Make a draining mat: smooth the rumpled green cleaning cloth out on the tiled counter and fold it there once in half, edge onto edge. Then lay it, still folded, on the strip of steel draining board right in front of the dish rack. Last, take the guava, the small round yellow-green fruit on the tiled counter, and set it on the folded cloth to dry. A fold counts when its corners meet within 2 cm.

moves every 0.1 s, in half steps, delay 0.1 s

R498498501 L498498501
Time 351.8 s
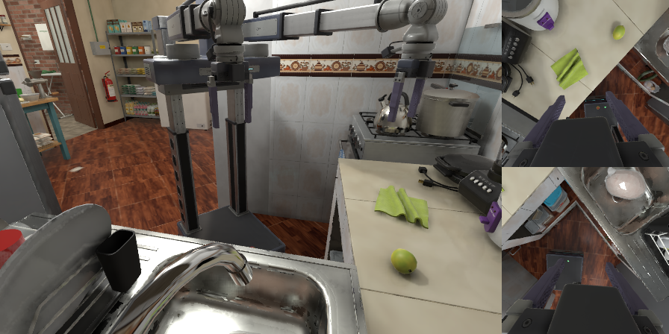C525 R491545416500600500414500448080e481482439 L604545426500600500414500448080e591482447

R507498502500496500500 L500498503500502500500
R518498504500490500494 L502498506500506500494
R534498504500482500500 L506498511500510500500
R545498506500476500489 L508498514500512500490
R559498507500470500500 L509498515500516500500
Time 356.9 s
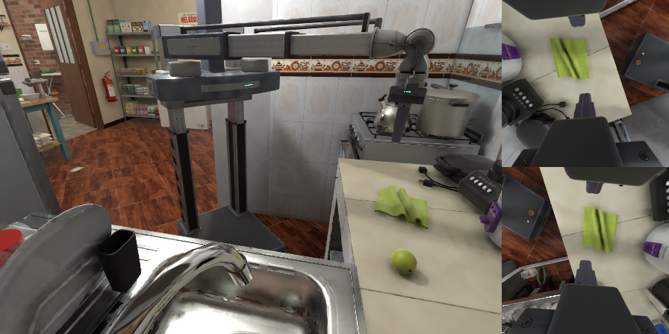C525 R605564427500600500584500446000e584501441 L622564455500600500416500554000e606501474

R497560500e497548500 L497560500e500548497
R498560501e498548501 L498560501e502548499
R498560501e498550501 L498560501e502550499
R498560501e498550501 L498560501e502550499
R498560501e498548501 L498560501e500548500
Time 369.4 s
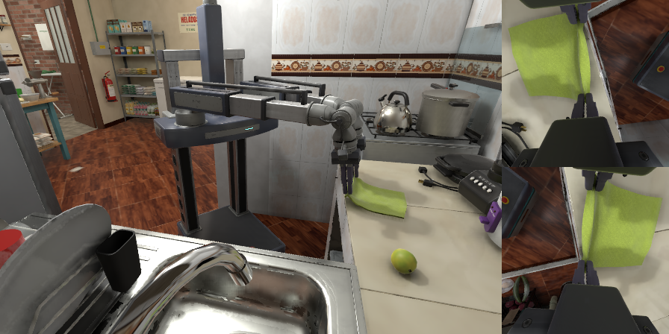C525 R582610439519598490586478454004e549549460 L598610469520598489414522546003e571549496

R525472483482500471500 L525472486484502469500
R542474472486502475500 L543474474486502475500
R551480465491502482500 L554480468491500482500
R562496459499502498500 L566498461499500498500
R567514456508502517500 L571514458509500515500
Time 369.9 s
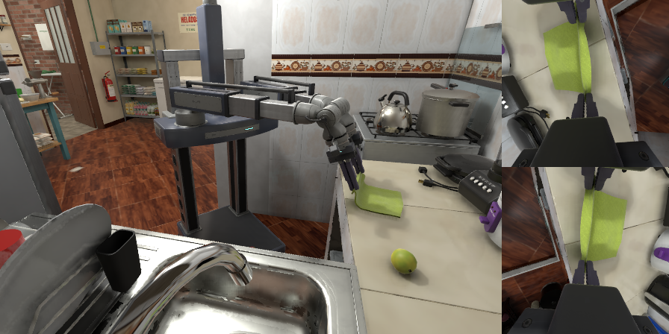C525 R589605434540589478578454457003e545549461 L605605464540589478422546543003e568549497

R564526458515502529500 L569526462516502528500
R551526465517500532500 L555526470519502531500
R530516479513500523500 L532516483513502523500
hold
hold
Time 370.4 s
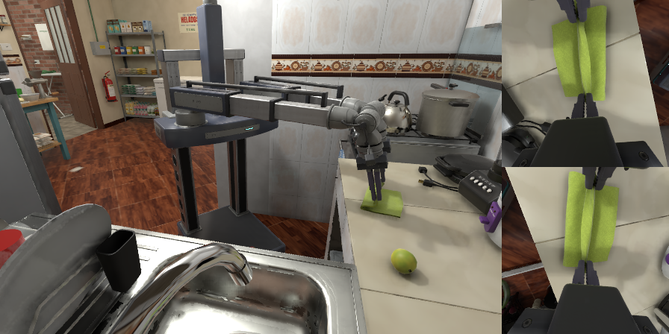C525 R602610426523597488584474453003e567549448 L618610456522597487416526547003e589549484

hold
hold
R509502493503500508500 L507502499505498506500
R521506488507500515500 L515506496508498514500
R531508484512500521500 L519508495513498520500
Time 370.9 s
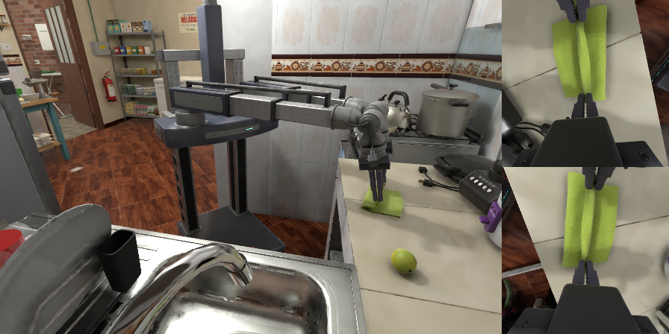C525 R602610426522597488585475453003e568549448 L618610456521597488415525547003e589549483

R527508486512500526500 L518508496514500525500
R520504490512498526500 L513504497515500526500
R515500493511498524500 L510502500514500525500
R506498495508500517500 L506498501509500515500
hold
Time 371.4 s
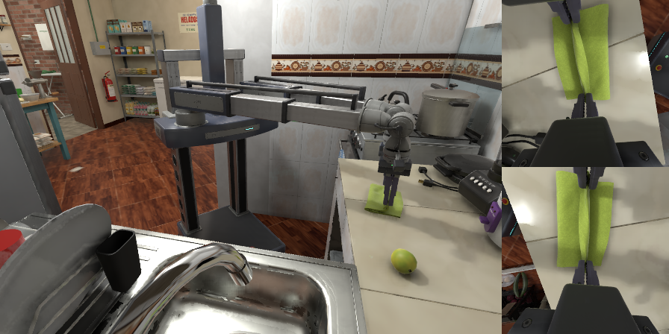C525 R609612423502600499588497452003e587549438 L623612454502600499412502548003e606549474

L498496504
hold
hold
R497498500501500502540 L498498504501500502540
R497498500501500502540 L498498504501500502540
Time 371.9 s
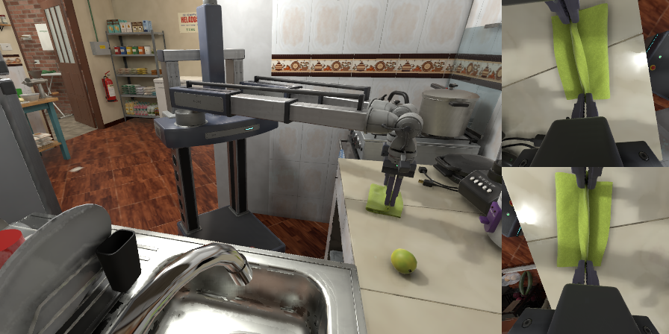C525 R609612423500600500588500452003e588549438 L623612454500600499412501548003e606549474

R497496500500500500540 L498496504501500502540
R496496501498500501540 L500496503502500499540
R497496502500500500540 L497496500500500500540
R497496502500500500540 L497496500500500500540
R498498501500500500540 L498498501500500500540
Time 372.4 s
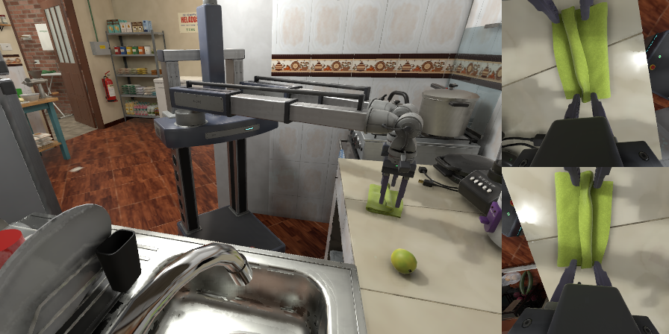C525 R609612423500600500588500452042e588549437 L623612455500600500412500548029e606549474

R498496501500500500533 L498496501500500500540
L498496501500500500537
hold
hold
hold
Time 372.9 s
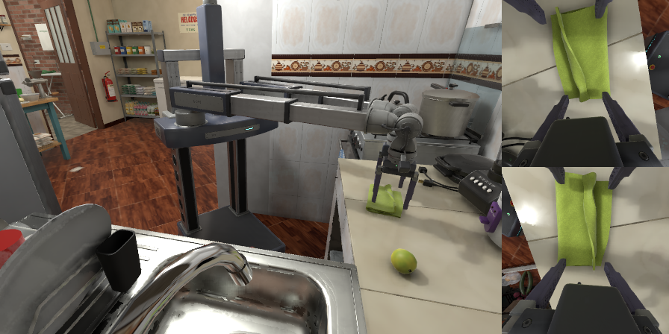C525 R609612423500600500588500452075e588549437 L623612455500600500412500548070e606549474

hold
hold
R503496500502500499500 L502496496498500501500
R509496498506500498500 L511496489495498504500
R516496498509498495500 L521496481491498505500
R518496496511498494500 L524496479489498506500
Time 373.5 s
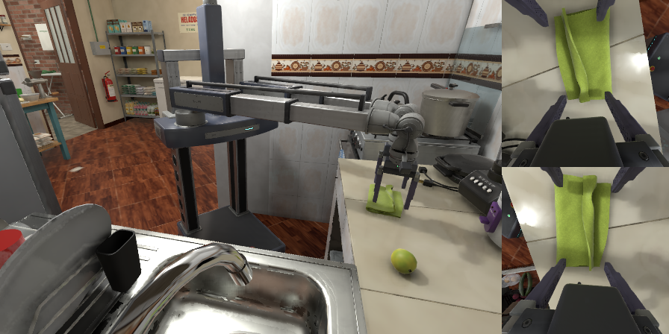C525 R611612423501600503588500452075e589549435 L625612453498600497412500547075e609549473

R513496497508498494500 L516496482491500505500
L508496491
R500496500502500499500
hold
hold
hold
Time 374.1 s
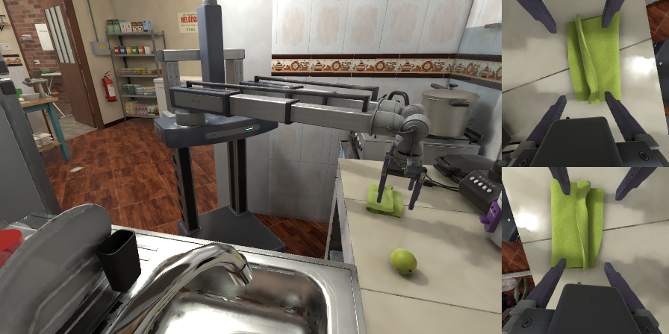C525 R613612423504600507588500453075e589549433 L628612451496600493412500547075e613549473

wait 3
R506494534499500486495 L474494477488500491495
R511492560499500476500 L455492459479500486500
R507490558500500477500 L457490465482500486500
L481492485
hold
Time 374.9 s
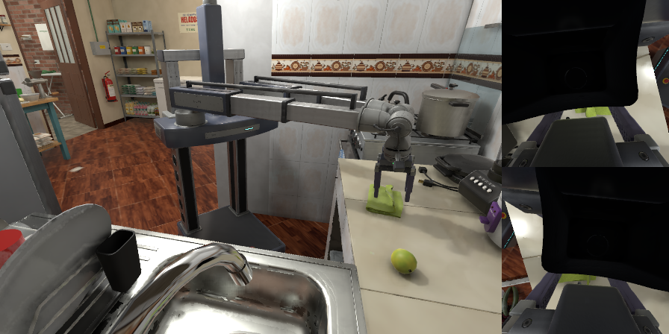C525 R614611431516599507588489453071e584549440 L622611445503599483412511547070e604549474

hold
hold
L498496501
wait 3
R498498501 L498498501
R498506501e501508502 L498504501e500508500
R498516501e501518502 L498514501e500518500
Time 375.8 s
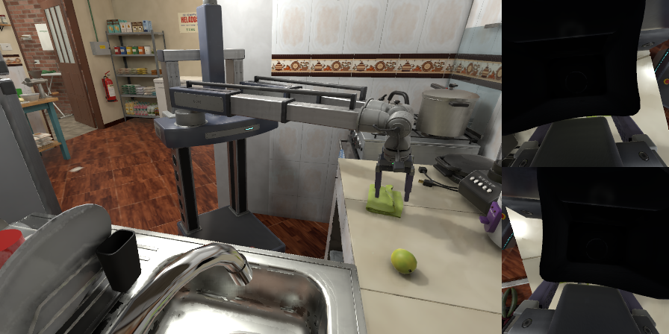C525 R614611431516598507588489453070e583549441 L622611445503599483412511547070e603549474

R498522501e500524503 L498520501e500524500
Re498516501 L500514500e500516500
hold
hold
hold
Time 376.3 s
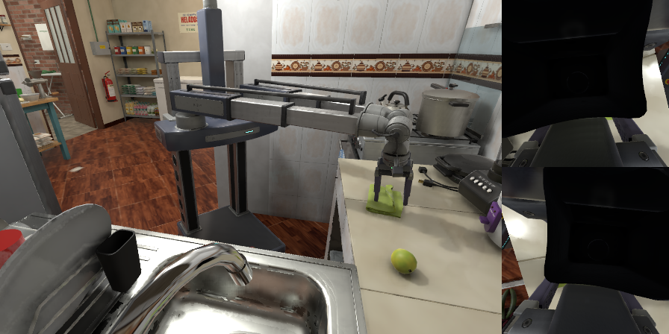C525 R614614431516598507588489453070e583552441 L622614445503599483412511547070e603552474

hold
R516498488498500501485 L517498492500500500485
R533498477497500500470 L536498485502500499470
R547498469496500501500 L551498481
R542498470 L548498483503500498500
R526498482 L530498489
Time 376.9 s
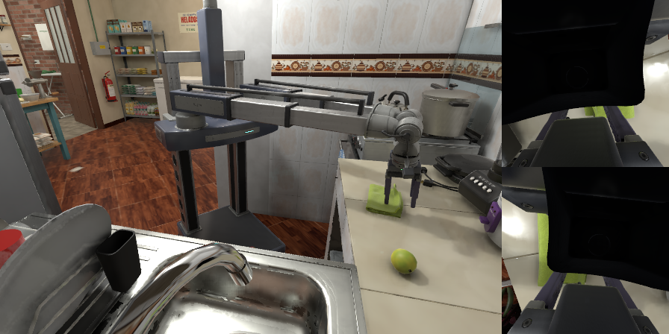C525 R622614426515599505588489453051e591552437 L630614442504599484412511547049e611552470

hold
R498496501 L500496500
hold
hold
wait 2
R498494501 L497494500
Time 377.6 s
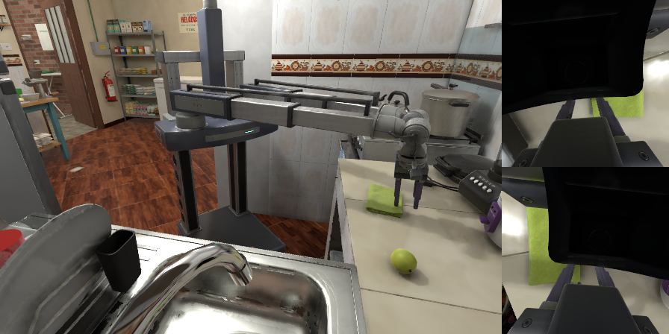C525 R623614425515599505588489453040e592552436 L632614441504599485412511547040e612552469

R498490501 L497488500
R498484501 L497484500
hold
hold
hold
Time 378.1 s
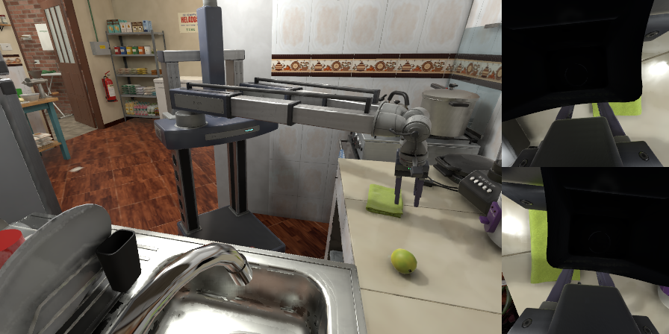C525 R623613425515599505588489453040e592551436 L632613441504599485412511547040e612551469

R458500492503500513488 L483500543509498508488
R423502486504498525500 L469500577516498518500
R432500487503498520500 L473500569514498515500
R469498496
hold
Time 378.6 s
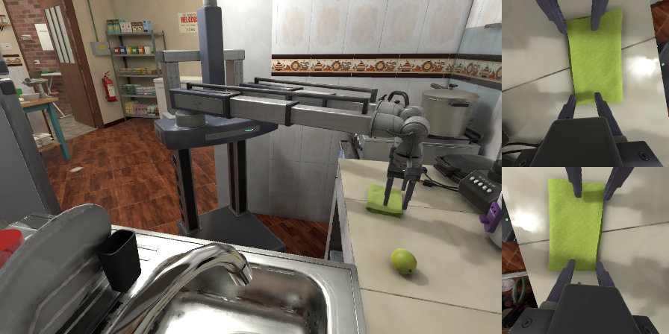C525 R613613423504600507589500454032e589551433 L627613451496600492411500546028e612551474

L500498500
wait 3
R498502501 L498502501
R498512501e500516500 L498512501e502516499
R498522501e500526500 L498522501e502526499
R498524501e502526499 L500524500e502526499
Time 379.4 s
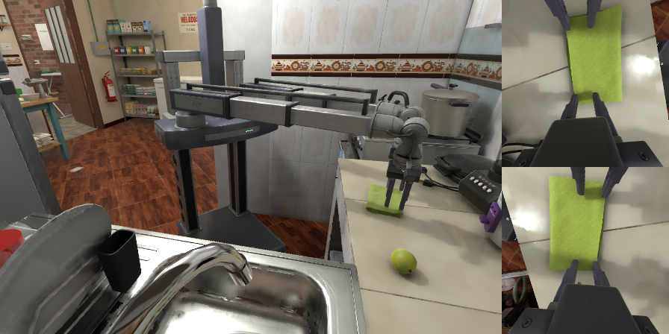C525 R613615423504600507589500454028e590553433 L628615451496600493411500546028e613553474

hold
R497502500 L497502500
hold
hold
hold
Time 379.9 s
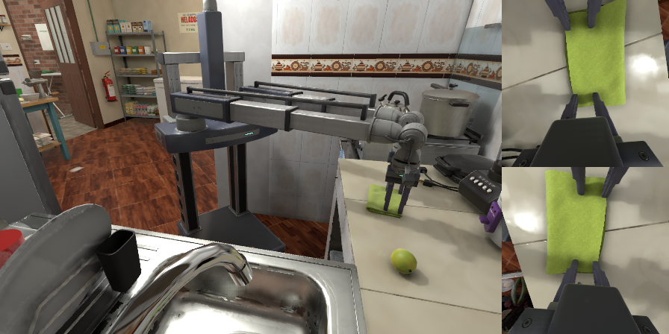C525 R613618423504600507589500454028e590555433 L628618451497600493411500546028e613555474

R499500498500500500490 L498500501500500500490
R499500498500500500490 L498500501500500500490
R499498498500500500490 L500498500500500500490
R499498498500500500490
R500498500500500500491 L500498500500500500490
R500500500500500500491 L498500501500500500491
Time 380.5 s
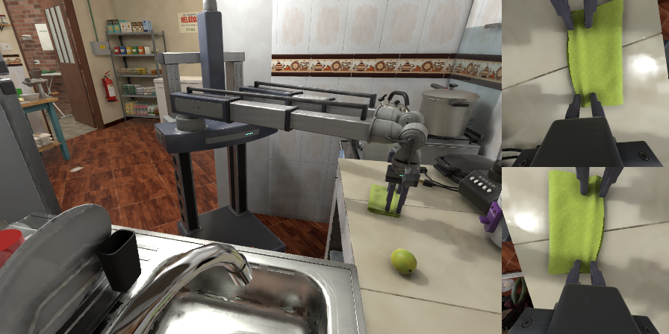C525 R613618423504600507589500454019e590555433 L628618451496600493411500546012e613555474

R500500500500500500491 L500500500500500500494
R499500498500500500493 L500500500500500500495
R499500498500500500495
R499500498500500500495
R499500498500500500495
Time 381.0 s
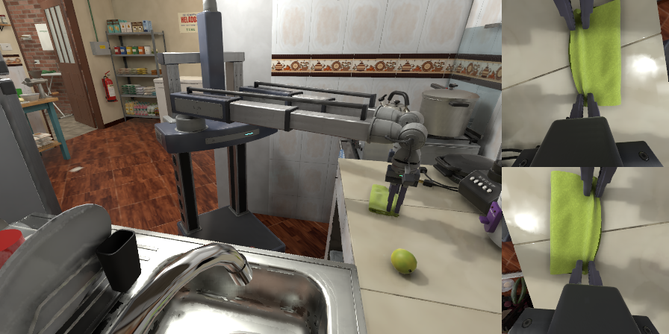C525 R613617423504600507589500454008e590555433 L627618451496600492411500546007e613555474

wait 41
R499496498 L500496500
R499482498e500482500 L500482500e499482498
R499464498e502466499 L500464500e499466498
R499446498e502452499 L500444500e500452500
R497434500e500450497 L498434501e501450502
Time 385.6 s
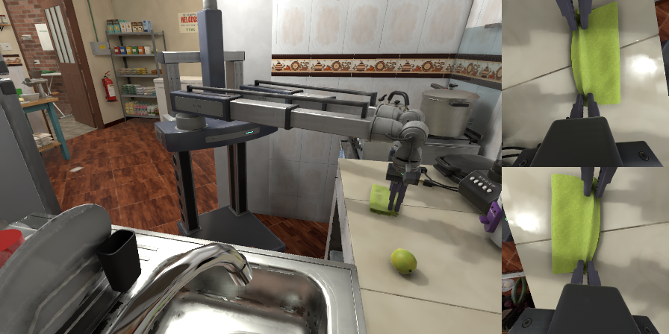C525 R613614423504600507589500454007e589550433 L628614451496600493411500546007e613550474

R497434500e500448497 L498434501e501448502
R497434500e499450498 L498434501e500450500
R498442501e501452502 L498442501e499452498
R498456501e501458502 L498456501e499458498
hold
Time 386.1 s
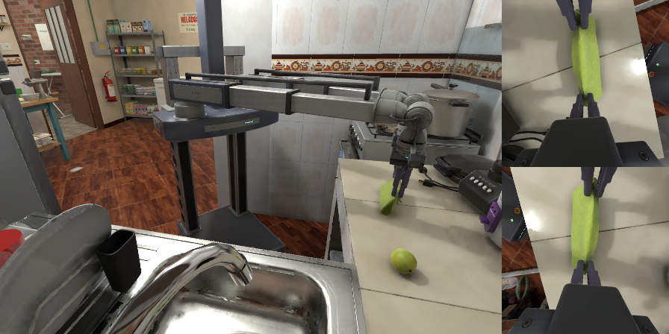C525 R613602423504600508589500454007e589540432 L628602451496600492411500546007e613540474

R497492500 L498492501
hold
hold
hold
hold
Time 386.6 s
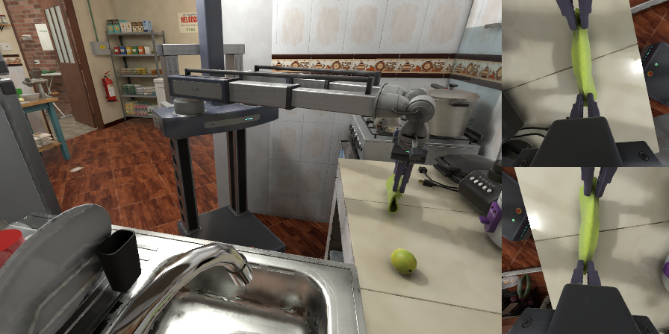C525 R613599423504600507589500454007e589537433 L628599451496600493411500546007e613537474

R480498500500504500500 L484498499500504500500
R459498499500508500500 L466498496500506500500
R435496498500512500500 L444496493500510500500
R416496497500514500500 L431496490502514499500
R399496497500516500500 L416496487502518499500
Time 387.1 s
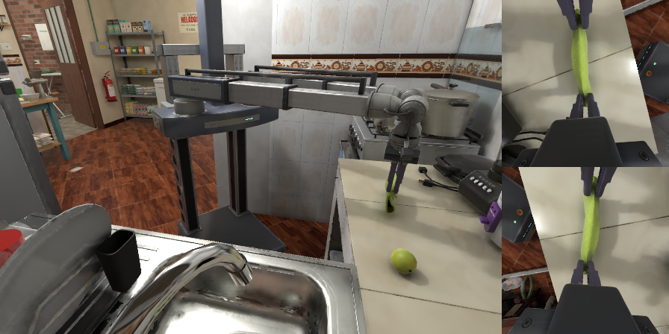C525 R605599422504600507586500449007e579537433 L621599450496600493414500551007e605537473

R386498497500520500500 L405496485500520500500
R381496496498520501500 L398496483500520500500
R381496496498522501500 L398496483500522500500
R379498498500520500500 L398498483500522500500
R382498498500520500500 L398498483500522500500
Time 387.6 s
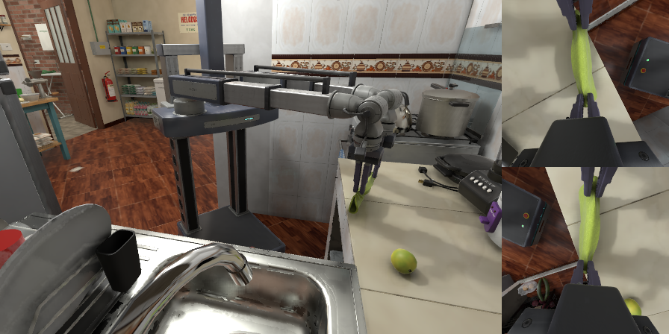C525 R577599422506600506576499435007e552537435 L598599446495600494423500564007e585537470

R379498498501522502500 L397498481500520500500
R382498498500522503500 L397498481500520500500
R380498499500522503500 L397498481498522501500
R380498499498520501500 L397498481498522501500
R380498499500522500500 L396498480501522502500
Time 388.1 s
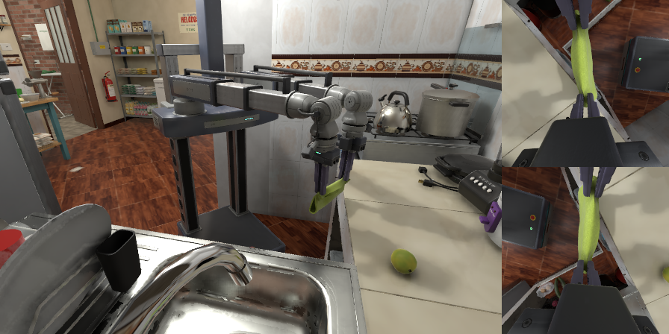C525 R548599421506600505564500423007e525537437 L573599442494600495436501577007e563537467

R382498498500522500500 L396498480501522502500
R383498500501522502500 L396498480500522500500
R382498501500522503500 L394498481498522501500
R382498501498520501500 L396498480500522500500
R380498499498520501500 L394498478500522500500
